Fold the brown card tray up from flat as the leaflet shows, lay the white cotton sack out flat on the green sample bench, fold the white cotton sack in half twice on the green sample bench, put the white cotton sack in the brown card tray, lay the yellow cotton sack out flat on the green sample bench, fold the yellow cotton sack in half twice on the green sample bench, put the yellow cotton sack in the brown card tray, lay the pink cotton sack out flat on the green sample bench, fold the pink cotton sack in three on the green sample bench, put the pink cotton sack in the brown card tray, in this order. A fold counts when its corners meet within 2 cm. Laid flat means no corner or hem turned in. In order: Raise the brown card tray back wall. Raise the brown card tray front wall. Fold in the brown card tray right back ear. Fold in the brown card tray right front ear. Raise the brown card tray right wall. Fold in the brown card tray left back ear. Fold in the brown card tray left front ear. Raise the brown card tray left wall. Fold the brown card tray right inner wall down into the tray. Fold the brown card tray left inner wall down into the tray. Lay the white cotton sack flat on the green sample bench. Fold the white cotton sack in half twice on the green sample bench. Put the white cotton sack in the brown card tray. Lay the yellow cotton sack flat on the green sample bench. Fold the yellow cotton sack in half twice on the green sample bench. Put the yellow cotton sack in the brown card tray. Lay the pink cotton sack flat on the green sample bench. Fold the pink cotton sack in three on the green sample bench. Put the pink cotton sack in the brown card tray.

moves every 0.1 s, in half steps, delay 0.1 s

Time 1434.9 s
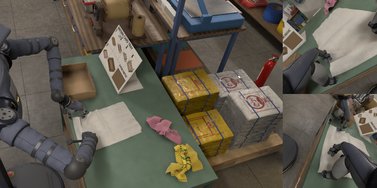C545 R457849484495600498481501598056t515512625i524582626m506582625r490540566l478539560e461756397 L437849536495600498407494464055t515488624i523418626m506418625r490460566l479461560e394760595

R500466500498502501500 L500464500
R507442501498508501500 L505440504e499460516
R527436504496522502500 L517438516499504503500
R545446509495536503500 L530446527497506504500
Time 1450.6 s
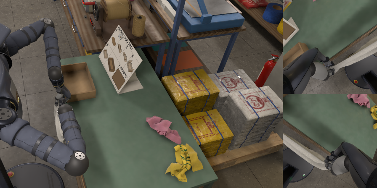C545 R435818475453587484580550534000t514536623i523547625m503546623r490543556l478542551e463749398 L415817529455587481418451472000t516465625i524452625m507454625r490457556l478459551e389738603

R555550519507500483500 L556550521507500483500e512518492
R563544522508500480500 L562544525508500480500
R566538525509500478500 L566540527509500478500
R567536526511500477500 L566536527508500476500
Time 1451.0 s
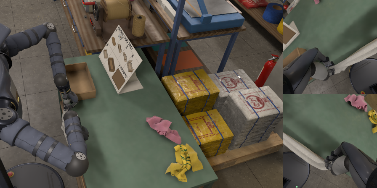C545 R447830479463592487585539536000t514536623i523547625m503546623r490543556l478542551e462754400 L427829533464592485413461470000t516465625i524452625m507454625r490457556l478459551e392743601

R568532528511500477500e500514513 L568532528508500476500
R570528527509500478500e502512517 L568530528509500478500
R573528528508502476500e500514518 L570528527509498478500e514520488
R572528526510502475500e500518518 L570528527508498476500e512520485
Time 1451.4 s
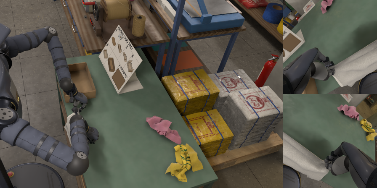C545 R462837485478597493590522538000t514536623i523547625m503546623r490543556l478542551e462757403 L442837539480598491408478469000t516465625i524452625m507454625r490457556l478459551e393748599

R567524526511500477500 L567524526508500476500
R565520525510500479500 L562520525509500478500
R561518523510500479500 L559516524509500478500
R556516521510500479500 L555516524508500480500e509520487
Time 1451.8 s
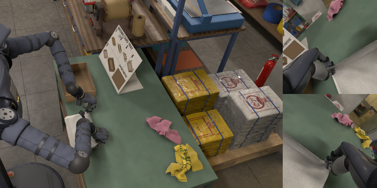C545 R476843491493600499592507539000t514536623i523547625m503546623r490543556l478542551e462762407 L456842544494600496406493468000t516465625i524452625m507454625r490457556l478459551e396753596

R556514521508502480500 L554516522508500480500e511518486
R556514521508502480500 L554516522508498480500e508522485
R556516521507500478500 L554516522507498478500e507526483
R553516520508500480500 L553516520506500481500
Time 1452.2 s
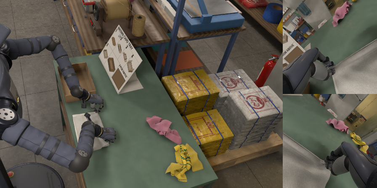C545 R490847496509599505592490539000t514536623i523547625m503546623r490543556l478542551e461766411 L470847550510599503406511468000t516465625i524452625m507454625r490457556l478459551e398757593

R544512516508500485500 L543512518505500484500
R532508510505500488500e498510514 L531508513504500487500
R519504506503500492500e499506512 L517504507
Re499502503
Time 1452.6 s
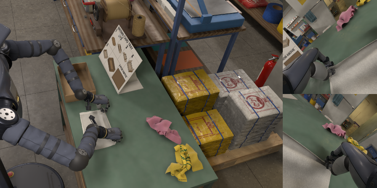C545 R500850500520597510590478538000t514537623i523548625m503547624r490543556l478542551e460769415 L480849553522597507408523469000t516465625i524452625m507454625r490457556l478459551e399762590

hold
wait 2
Rt503520493 Lt501476491
Rt502511496i499498499m503500499r500499502l500499501 Lt500486494i498502498m499501497r500501502l500501501
Rt501494500i501515501m503515501r500498506l501498505 Lt499504499i502483503m501483501r500502506l501502505
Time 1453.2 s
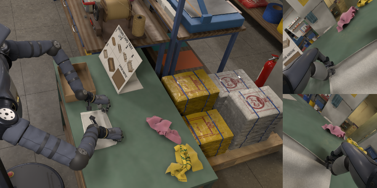C545 R501850500522597510589476538000t514537623i523548625m503547624r490543556l478542551e460770415 L480849554523597507408524468000t516465625i524452625m507454625r490457556l478459551e399763589

Rt501482501i503527501m502527501r500498505 Lt499517500i501475501m501471501r500503507
Rt500478501i500525500m502523500r500499507l500499504 Lt498522501i499475500m499474501r500502507
Rt500479501i499519499m501518501r500499505 Lm498484499l500500502
Rt500483500i499507499m501507500r500499503l500500502 Lt499513500m499495499l500500502
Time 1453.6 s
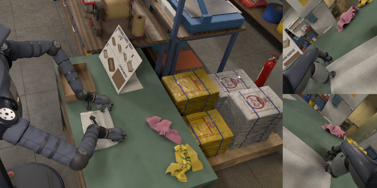C545 R501850500522597510589476538022t515529623i525566626m505566625r490541561l479540555e460770415 L480849554523597507408524468023t516471624i525433627m508432626r490460562l479461555e399762589

Rt499486500i500501499r500500502 Lt500510500r500500502
Ri500499500r500500501l500500502 Lt500509500l500500502
hold
Rt499493501 Lt500506501l500500502
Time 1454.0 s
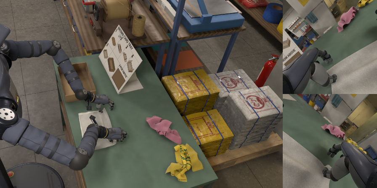C545 R501849500522597510589476538048t515514623i524577625m506577625r490540566l478540558e461769415 L480849554523597507408524468046t515484623i523423626m506423625r490460566l478461558e399762589

Rl501499501
Rt499495501
hold
R499506498t499496501 L500504500
R499488498 L500488500t500504501
R496468497t499497501 L497466499
R492444493499500503500t500501500e511464478 L487442497499502503500t500499500e494458523
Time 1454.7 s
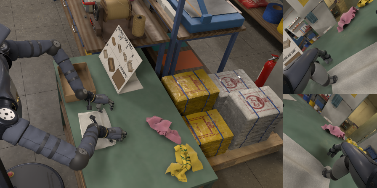C545 R501848500521597510589476538050t515512625i524577625m506577625r490540566l479539559e461769414 L480848554523597507408524468049t515487625i523423626m506423625r490460566l478461560e399762590

R478430484497496508500t500505500e515450468 L472430498497504508500t500496500e489442531
R459438467492490515500t501505499e510444454 L448440495495510516500t500495500e479438538
R442454456489486523500e504446446 L428456494492514524500
R436462450489484526500t500502500e500448446 L419462494491516527500
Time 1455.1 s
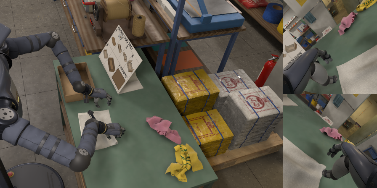C545 R496835496515599508589483542048t515515625i524577625m506577625r490540566l479539559e463759407 L474835553517598504406517471047t515485625i523423626m506423625r490460566l478461560e396751597

R436464450487484527500t500501500e496450448 L418464493490516530500
R436464450488484529500e493450452 L418464493490516530500
R436466450489484526500e491452455 L420466493491516527500
R446472460491486522500 L435472495493512522500
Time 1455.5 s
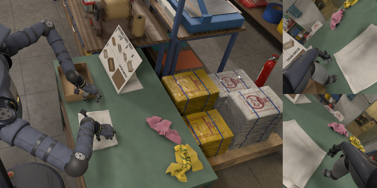C545 R481827485496600500585504553045t515517624i524577625m506577625r490540566l479539559e462749396 L456827552497600497402496482045t515483625i523423626m506423625r490460566l478461560e388738604

R461480473493490517500 L453480495493510517500
R481490485 L476490497497506511500
R495498496497500504500 L493498499
hold
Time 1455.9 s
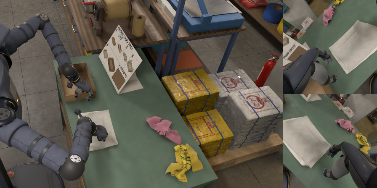C545 R472823478484599495580516558045t515517624i524577625m506577625r490540566l479539559e460743390 L444822551485599494402484490045t515483625i523423626m506423625r490460566l478461560e383732607

hold
R513512512501506497500t500504500i500496500m500496500
R529524526501512493500t500512500i500488500m500489500
R548540541503518489500m500489500
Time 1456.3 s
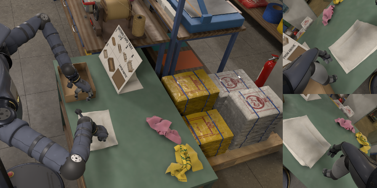C545 R473824479484599494581516556044t515517624i524576625m506577625r490540566l479539559e461744391 L444822551484599494402483490045t515483625i523423626m506423625r490460566l478461560e383732607

R560552552503524485500t500504500i500498500m500498500
R563558558503528483500t501517495i499492497m499492497r500500498l500500498e515550578
R561556559503528485500t500502500i500498500m500499500r500500499l501500500e511546580
R555552551503524485500t501515496i499490498m500491498r500501498l500500499e503544572
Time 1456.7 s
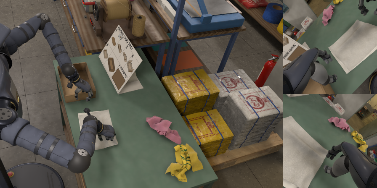C545 R486834490493600498590507542022t515530624i523566625m506567624r490540566l479539559e464753405 L444823551484599494402483490045t515483625i523423626m506423625r490460566l478461560e383732607

R545546540504520487500t499494502i501502501m500500502r500500501l500500501e497542560
R526536525503512492500t501507498i500496499m500496499r500500499l500501500
R509528509t499491502i501504501m500503501r500500501l500500501
R502522499501500497500i500503501m500502501
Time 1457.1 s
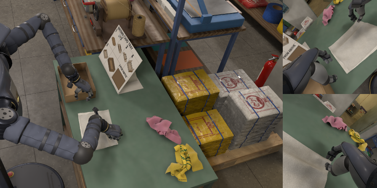C545 R495844498501600500596499529011t515535623i524561624m506562624r490540565l479539559e464761418 L444823551484599494402483490045t515483625i523423626m506423625r490460566l478461560e383732607

R499520498
R497522499t500497501
R497520499
R500516500
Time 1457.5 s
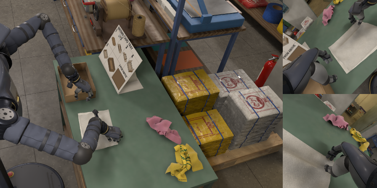C545 R495849498502600501596498529020t515529624i524564625m506564625r490540566l478539559e463764419 L444823551484599494402483490045t515483625i523423626m506423625r490460566l478461560e383732607

R500512500
hold
R499508498
hold
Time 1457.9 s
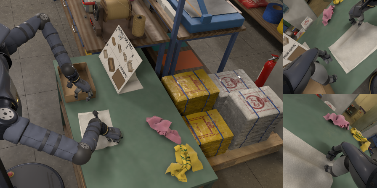C545 R495851499502600501596498529020t515529624i524564625m506564625r490540566l478539559e463765419 L444822551484599494402484490045t515483625i523423626m506423625r490460566l478461560e383732607

hold
hold
R499506498m501501500
R499504498t501500500
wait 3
R497502499t501490500i500509500m499510500
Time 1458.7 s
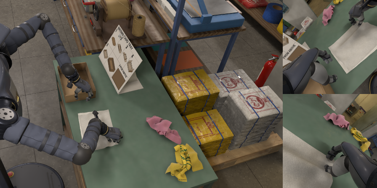C545 R495851499502600501596498529020t515529624i524564625m507564625r490540566l478539559e463765419 L444823551484599494402483490045t515483625i523423626m506423625r490460566l478461560e383732607

R496504497t501481500i500515500m499519499
R496504497t501479500
R494502496t501483500m500507500
R494504496t500489499m500499501
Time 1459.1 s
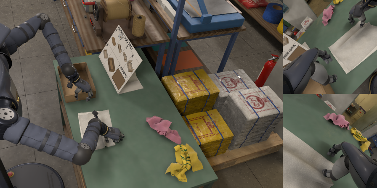C545 R495851498502600501596498529053t516513624i524578625m506582624r490540566l478539559e463765419 L444823551484599494402483490045t515483625i523423626m506423625r490460566l478461560e383732607

R495504498
R495502498t500498500
R495502498t500501501
R496502497t500503501
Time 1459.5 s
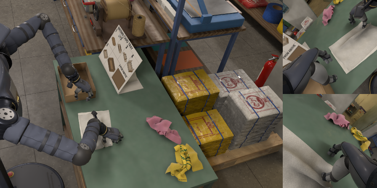C545 R494851498502600501596498529059t516506624i524579625m506580625r490540566l478539559e463766418 L444823551484599494402483490045t515483625i523423626m506423625r490460566l478461560e383732607

Rt500504501
Rt500505500
Rt499506500
Rt499506500
R502504499t500505500
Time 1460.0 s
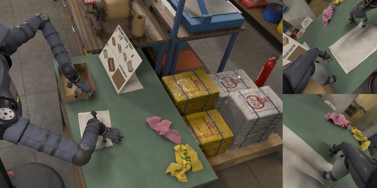C545 R493851498502600501596498529054t515510624i524579625m506580625r490540566l478539559e463766418 L444822551484599494402484490045t515483625i523423626m506423625r490460566l478461560e383732607

Rt500505500
hold
Rt500504500
hold
R504504500
R510504502
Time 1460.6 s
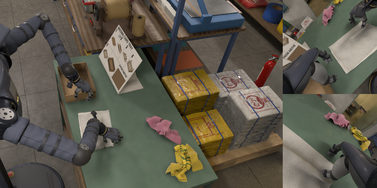C545 R493851498501600501596498529050t515515624i524579625m506580625r490540566l478539559e463766418 L444823551484599494402483490045t515483625i523423626m506423625r490460566l478461560e383732607

R516502505
R520502508
R523502511
R523502511t501501500
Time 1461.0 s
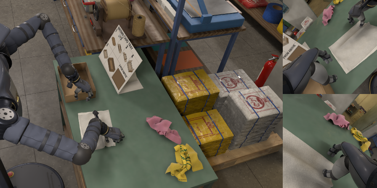C545 R495851499502600501596498529049t515516624i524579625m506580625r490540566l478539559e463766420 L444823551484599494402483490045t515483625i523423626m506423625r490460566l478461560e383732607

R521502510
R516502505t501500500
R511502503
hold
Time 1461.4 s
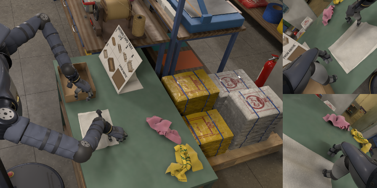C545 R500851501502600501596498529049t515515624i524579625m506580625r490540566l478539559e463765422 L444823551484599494402483490045t515483625i523423626m506423625r490460566l478461560e383732607

hold
R500478500t500500501
R495456496
R479440481499492503500
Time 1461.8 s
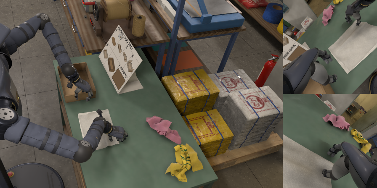C545 R501849501502600501596498529049t515515624i524579625m506580625r490540566l478539559e463765422 L444823551484599494402483490045t515483625i523423626m506423625r490460566l478461560e383732607

R459438465499484507500t500500499e509452439
R444444448499478512500e502452425
R432454436498474514500e493454416
R425460433498472514500t500499500e486456415
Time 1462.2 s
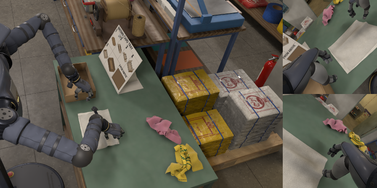C545 R493836494497600500592502539049t515515624i524579625m506580625r490540566l478539559e465756409 L444823551484598494402483490045t515483625i523423626m506423625r490460566l478461560e383732607

R427462436497474515500
R441468447497478513500
R458478461498484510500
R477488481498490505500
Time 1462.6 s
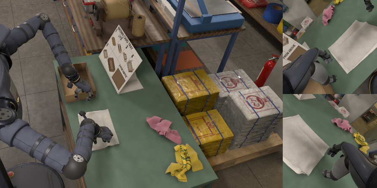C545 R478828481489599497583511555050t515514624i524579625m506580625r490540566l478539559e461748393 L444822551484599494402483490045t515483625i523423626m506423625r490460566l478461560e383732607

hold
hold
hold
R508504498504490498500
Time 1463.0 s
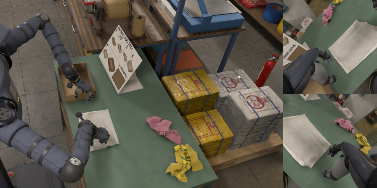C545 R475827478487599496580513558050t515514624i524579625m506580625r490540566l478539559e459746390 L444823551484599494402483490045t515483625i523423626m506423625r490460566l478461560e383732607

R518508495509478495500
R528514493512466494500
R534516492516456492500e492482479
R538516492519452493500
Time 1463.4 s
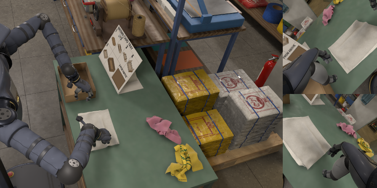C545 R478828478490599500571508570050t515514624i524579625m506580625r490540566l478539559e458746387 L444823551484599494402483490045t515483625i523423626m506423625r490460566l478461560e383732607

R537516493519452493500
R527512495516464492500
R523506497512478492500e524448537
R522506500507486492500
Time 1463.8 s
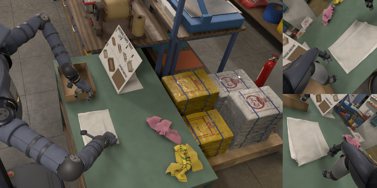C545 R486832476494599510544494590050t515514624i524579625m506580625r490540566l478539559e460739388 L444823551484599494402483490045t515483625i523423626m506423625r490460566l478461560e383732607

R520502499506486495500e526444559
R513502495506484499500e516470541
R512506494506478499500e506496517
R522514491511466495500e505524509
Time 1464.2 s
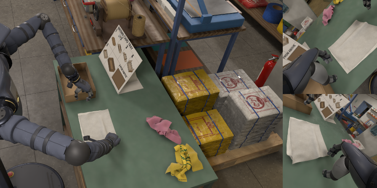C545 R490832476497599515533487593050t515514624i524579625m506580625r490540566l478539559e464729398 L444823551484599494402483490045t515483625i523423626m506423625r490460566l478461560e383732607

R535516489516456492500e505542509 Le501500502
R542518490518452491500e502554513
R538518492518454491500e503564519
R529516492514462493500e501560520
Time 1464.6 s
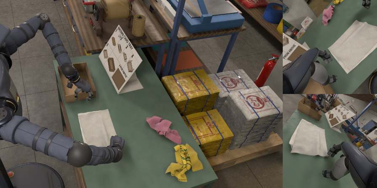C545 R497836474496597524503476597050t515514624i524579625m506580625r490540566l478539559e465737400 L444822551484599494402484490045t515483625i523423626m506423625r490460566l478461560e383732607

R520510494511474495500e499544516
R510504497505486497500e498524510
hold
hold
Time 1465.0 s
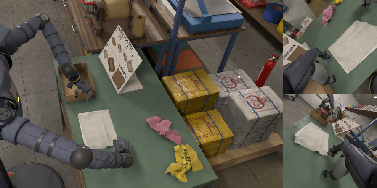C545 R502838473494595531482469593050t515514624i524579625m506580625r490540566l478539559e465747404 L444823551484599494402483490045t515483625i523423626m506423625r490460566l478461560e383732607

hold
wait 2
R502498499
R503498501
hold
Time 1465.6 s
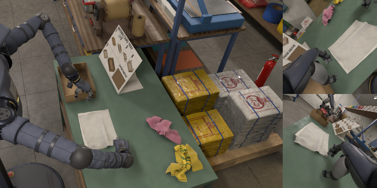C545 R502838473494595531482469593050t515514624i524579625m506580625r490540566l478539559e465747404 L444823551484599494402483490045t515483625i523423626m506423625r490460566l478461560e383732607

hold
R498500501500502500500t500501500i500499500m500499500 Lt500499500i500501500
R491500500497510504500t500509500i500491500m500491500 L502502490499506498500t500491500i500510500m500509501
R485498501494520510500t500512500i500488500m500488500e493498472 L503506476500512496500t500488500i500513500m500511501
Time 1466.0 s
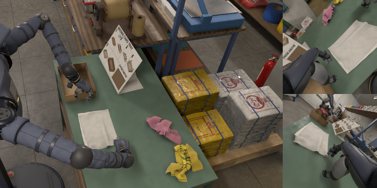C545 R502838474495595531482469593050t515514624i524579625m506579625r490540566l478539559e465747404 L444823551484599494402483490045t515483625i523423626m506423625r490460566l478461560e383732607

R474498502493532517500t500511500i500488500m500488500e484496456 L505510461500518491500t500495499i500505499m500505500
R470500502492542520500t500508500i500495500m500494500e484488456 L505514453498524487500t501487497i500507498m500506498r500500499l501500499
R467498506490544521500t500503500i500496500m500496500e491482469 L505516448498528487500t500497500i500502500m500503500r499500500l501500500
R465498507489544522500t500501500i500499500m500499500 L508514449498528487500t501487497i499507499m499507498r500500499l500500499
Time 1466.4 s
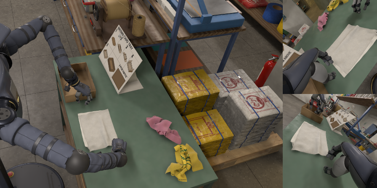C545 R498838474491596528502472596026t515526624i524567626m506567626r490540566l478539559e463745396 L445824545488599495401488501027t515474624i523433625m506432625r490460566l478461560e386735605

R464498505489546523500t501508498i499494499m500494498r500500499l500500499 L509514451498526487500t502475490i498513496m499514495r500500497l500500497
R466498504491546522500t500502500i500499500m500499500r500500501l501500500 L508516449498526487500t499503501i501499501m500500501r500499500l500500501
R466500504490544521500t500508498i500496499m500496499r500500499l501500499 L508516449500526487500r500500501l500500501
R468500503489544522500t499497501i501502501m500502501r500500501l500500501 L506514450500528487500i501493502m501492503e520524483
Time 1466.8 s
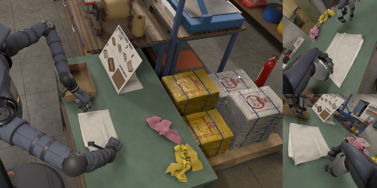C545 R489837475483595525543485589015t516532624i523562625m506562625r490540566l479539559e462740392 L447828532497600495403498524000t516455619i522443623m506443622r490460564l479461558e391740602

R466500504489546523500i500502500 L506514450497528486500i500498500e519522484
R466498504489546523500 L506516450497526486500m500499500
R466500504489544522500 L506516450498526487500
R467502506489540519500e498506496 L509516446498530487500
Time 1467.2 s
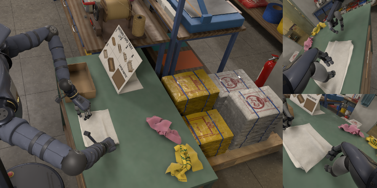C545 R481837476475594525572501569019t515530624i524564625m506564625r490540566l478539560e462737392 L449832521506600494410508543019t515470625i524436625m507436625r490460566l478461559e395746599

R464510509494528514500e494530492 L513526442495534485500
R464518514497514508500 L513536437492540484500
R464526518497506504500 L516542434491544482500
R465528520 L518544435489544483500
